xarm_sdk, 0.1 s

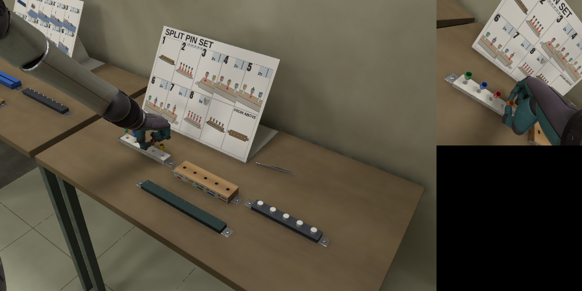R 598 372 37, 5 1 -100, 96 26 5, 3, tips 18 33 106, 18 58 108, 7 44 73, -10 40 65, -21 39 59. Base. Camera 181 -442 725, 50 62 -61, 78 -63 0
arm.set_servo_cartesian([597.8, 371.6, 37.4, 177.3, 0.0, 105.2])
arm.set_gripper_position(25)
arm.move_thumb(17.5, 32.9, 106.0)
arm.move_index(18.4, 57.7, 107.5)
arm.move_middle(6.6, 43.9, 73.3)
arm.move_ring(-9.7, 40.1, 65.3)
arm.move_little(-21.1, 39.2, 58.6)
base.move(0.0, 0.0, 0.0)

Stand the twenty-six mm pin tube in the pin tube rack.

arm.set_servo_cartesian([597.6, 371.1, 41.8, 177.3, 0.0, 105.2])
arm.set_gripper_position(2)
arm.move_thumb(18.5, 36.4, 104.3)
arm.move_index(19.0, 54.2, 106.1)
arm.move_middle(6.6, 43.9, 70.9)
arm.move_ring(-9.7, 40.1, 62.3)
arm.move_little(-20.9, 38.7, 56.3)
base.move(-0.2, 0.0, 0.0)
